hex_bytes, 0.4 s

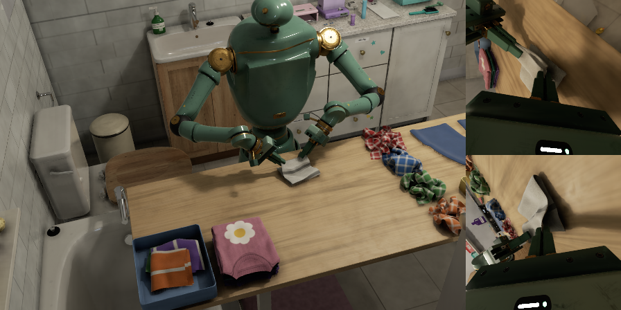R 105 1193 1462, 74 67 4, -67 74 0, 3. L 195 1197 1502, -62 67 -40, 51 74 45, 3. Base. Camera 1243, -4 62 79, 100 7 0

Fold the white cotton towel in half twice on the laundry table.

7DF82F81E7C180D764F7281C84082F7EF7E286FF6F800800800
